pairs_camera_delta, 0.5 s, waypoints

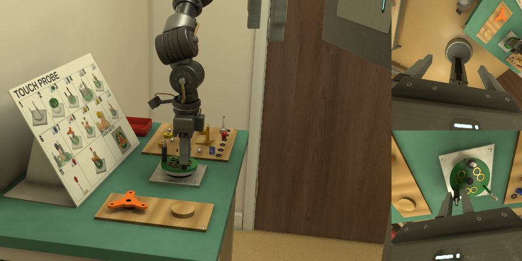R -28 67 1364, -4 94 34, 12 -33 93, 21. L 110 -166 871, -3 94 34, -18 -34 92, 110. Camera 592, 3 -94 -34

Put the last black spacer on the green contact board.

R: position x=+2 y=-41 z=-14 rotation rx=+0.0 ry=-0.1 rz=+0.0 grip=+1 | L: position x=+0 y=+0 z=+0 rotation rx=+0.0 ry=-0.1 rz=+0.0
